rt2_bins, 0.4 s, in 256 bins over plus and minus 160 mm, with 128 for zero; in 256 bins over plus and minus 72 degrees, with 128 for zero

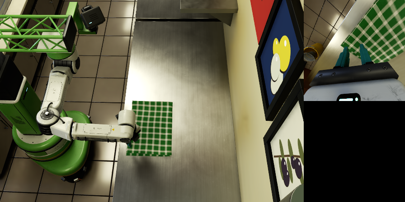R 673 -331 970, 0 0 -100, 63 78 1, 34. Camera 870 -967 2339, -7 54 -84, 100 6 -5

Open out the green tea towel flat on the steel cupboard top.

0 120 116 131 128 128 119 163
